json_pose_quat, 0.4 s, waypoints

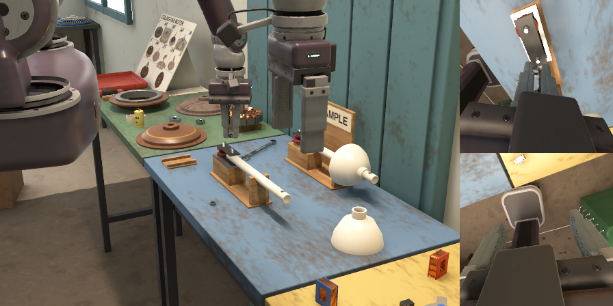R 397 -191 1134, 0 0 -100, 0 -100 0, 94. L 461 367 951, 0 0 -100, 93 -37 0, 12. Camera 125 -855 1368, 25 90 -35, 96 -27 -2
{"right": {"position": [0.397, -0.191, 1.134], "rotation": [0.001, 1.000, 0.000, -0.001], "gripper": 0.094}, "left": {"position": [0.461, 0.367, 0.951], "rotation": [0.001, -0.826, -0.563, 0.002], "gripper": 0.012}}

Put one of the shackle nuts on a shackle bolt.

{"right": {"position": [0.396, -0.191, 1.134]}, "left": {"position": [0.462, 0.367, 0.945], "rotation": [0.002, -0.827, -0.562, -0.002], "gripper": 0.000}}
